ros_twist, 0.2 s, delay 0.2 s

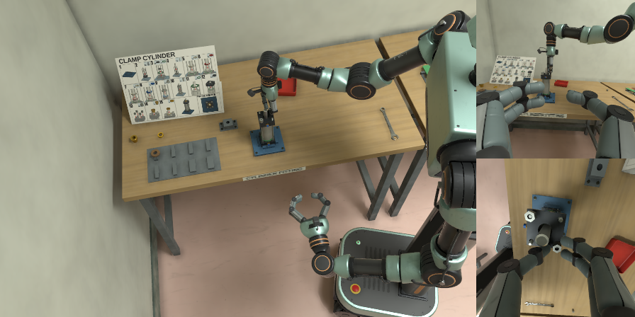R 604 -278 1044, 0 -1 -100, 51 -86 0, 15, tips 0 -17 146, 12 15 146, -12 15 147. L 422 94 1080, 37 -92 11, -93 -37 0, 29, tips 0 24 129, 12 -23 131, -12 -23 131. Base. Camera 395 754 2317, 19 -52 -84, -97 -21 -9

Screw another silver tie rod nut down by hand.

right_twist: {linear: {x: -0.001, y: -0.003, z: 0.002}, angular: {x: 0.00, y: 0.00, z: 1.31}}
right_gripper: {position: 0.015}
right_thumb: {thumb_x: 0.000, thumb_y: 0.000, thumb_z: 0.000}
right_index: {index_x: 0.000, index_y: 0.000, index_z: 0.000}
right_middle: {middle_x: 0.000, middle_y: 0.000, middle_z: 0.000}
left_twist: {linear: {x: 0.000, y: 0.000, z: 0.000}, angular: {x: 0.00, y: 0.00, z: 0.00}}
left_gripper: {position: 0.029}
left_thumb: {thumb_x: 0.000, thumb_y: 0.000, thumb_z: 0.000}
left_index: {index_x: 0.000, index_y: 0.000, index_z: 0.000}
left_middle: {middle_x: 0.000, middle_y: 0.000, middle_z: 0.000}
cmd_vel: {linear: {x: 0.000, y: 0.000}, angular: {z: 0.00}}
